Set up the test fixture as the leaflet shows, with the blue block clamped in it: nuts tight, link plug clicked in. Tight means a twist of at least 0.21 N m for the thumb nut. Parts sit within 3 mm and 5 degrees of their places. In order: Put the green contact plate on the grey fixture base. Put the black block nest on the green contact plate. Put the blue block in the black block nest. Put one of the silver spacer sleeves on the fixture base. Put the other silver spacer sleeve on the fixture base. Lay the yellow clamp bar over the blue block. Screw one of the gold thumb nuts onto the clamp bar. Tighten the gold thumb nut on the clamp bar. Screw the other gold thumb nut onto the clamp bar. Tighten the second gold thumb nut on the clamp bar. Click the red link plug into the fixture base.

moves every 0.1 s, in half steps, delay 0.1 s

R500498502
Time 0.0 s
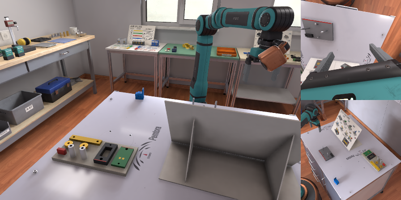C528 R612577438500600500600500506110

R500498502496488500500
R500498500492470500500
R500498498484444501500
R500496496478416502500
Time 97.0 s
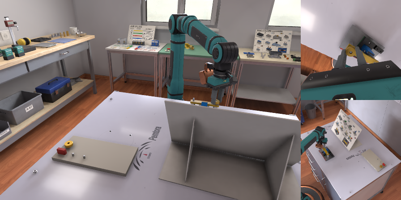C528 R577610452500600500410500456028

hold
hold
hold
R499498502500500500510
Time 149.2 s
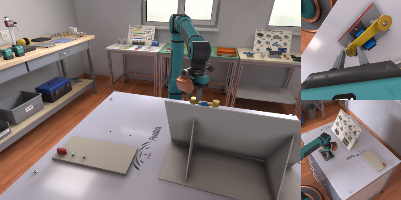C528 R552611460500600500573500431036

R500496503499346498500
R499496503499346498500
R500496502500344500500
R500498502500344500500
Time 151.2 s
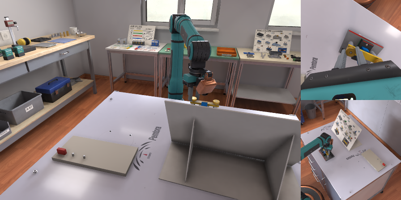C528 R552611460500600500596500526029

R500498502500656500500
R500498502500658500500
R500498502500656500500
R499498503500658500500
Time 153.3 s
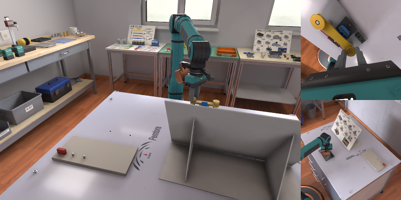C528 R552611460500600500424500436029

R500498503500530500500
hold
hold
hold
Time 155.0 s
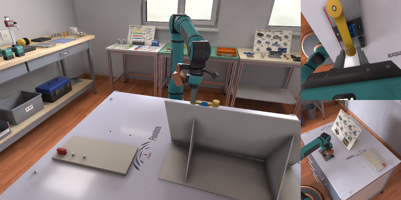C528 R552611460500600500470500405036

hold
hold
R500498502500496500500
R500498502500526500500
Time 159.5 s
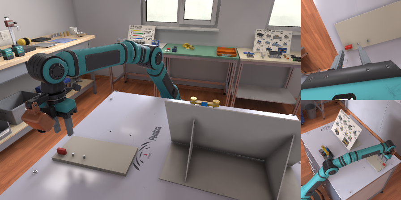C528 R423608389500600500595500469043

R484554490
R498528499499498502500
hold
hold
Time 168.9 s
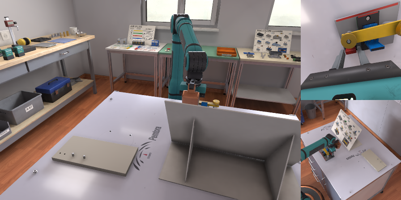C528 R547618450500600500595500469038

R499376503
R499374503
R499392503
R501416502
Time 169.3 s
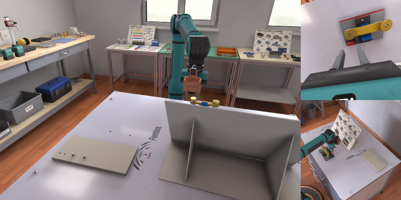C528 R547602450500600500595500469038

R501448502
hold
hold
hold
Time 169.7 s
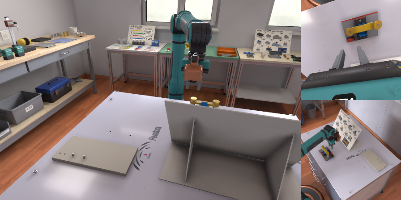C528 R547591450500600500595500469038

hold
hold
hold
hold
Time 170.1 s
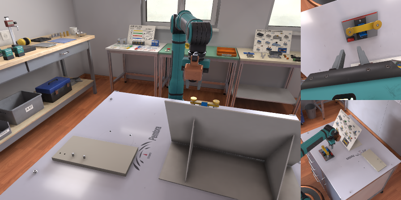C528 R547591450500600500595500469038

hold
hold
hold
hold
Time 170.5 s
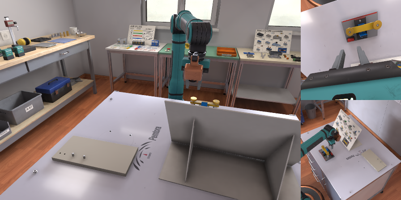C528 R547591450500600500595500469038

done
